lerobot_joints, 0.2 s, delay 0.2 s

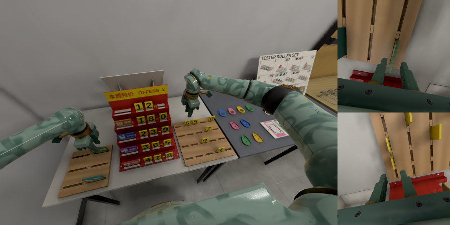R joints 77 38 -83 85 -135 103 105, 513 -218 123, -1 0 -100, -100 0 1, 30. L joints 59 51 -72 100 99 -102 -11, 445 277 70, 0 0 -100, 100 1 0, 30. Torso joints 418. Base. Camera 119 -17 592, 66 -15 -74, -22 -98 0
{"right_j1.pos": 76.9, "right_j2.pos": 37.5, "right_j3.pos": -83.2, "right_j4.pos": 85.0, "right_j5.pos": -135.1, "right_j6.pos": 103.4, "right_j7.pos": 104.8, "right_grip.pos": 27, "left_j1.pos": 59.3, "left_j2.pos": 50.8, "left_j3.pos": -72.3, "left_j4.pos": 99.8, "left_j5.pos": 98.8, "left_j6.pos": -101.5, "left_j7.pos": -11.3, "left_grip.pos": 27, "t1.pos": 418.4, "forward.pos": 0.0, "left.pos": 0.0, "turn_left.pos": 0.0}

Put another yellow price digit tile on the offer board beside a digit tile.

{"right_j1.pos": 71.5, "right_j2.pos": 36.5, "right_j3.pos": -83.1, "right_j4.pos": 80.9, "right_j5.pos": -136.0, "right_j6.pos": 97.2, "right_j7.pos": 104.6, "right_grip.pos": 27, "left_j1.pos": 59.3, "left_j2.pos": 50.8, "left_j3.pos": -72.3, "left_j4.pos": 99.8, "left_j5.pos": 98.8, "left_j6.pos": -101.5, "left_j7.pos": -11.3, "left_grip.pos": 27, "t1.pos": 418.4, "forward.pos": 0.2, "left.pos": 0.1, "turn_left.pos": 0.0}
